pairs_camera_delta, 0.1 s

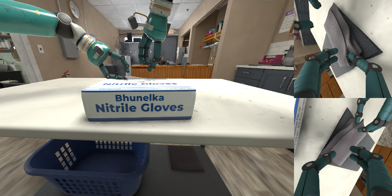R 0 -131 372, -22 68 70, -42 -71 56, 34, tips 0 -26 145, 12 25 147, -12 25 147. L -107 -110 436, 68 52 51, -61 80 -1, 25, tips 0 22 145, 12 -20 146, -12 -21 146. Head 3 20. Camera 963, 0 -94 -34

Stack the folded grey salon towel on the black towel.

R: position x=+0 y=+0 z=+0 grip=+1 index index_x=+0 index_y=+0 index_z=+0 middle middle_x=+0 middle_y=+0 middle_z=+0 | L: position x=-12 y=+0 z=+1 grip=+1 thumb thumb_x=+0 thumb_y=+0 thumb_z=+0 index index_x=+0 index_y=+0 index_z=+0 middle middle_x=+0 middle_y=+0 middle_z=+0
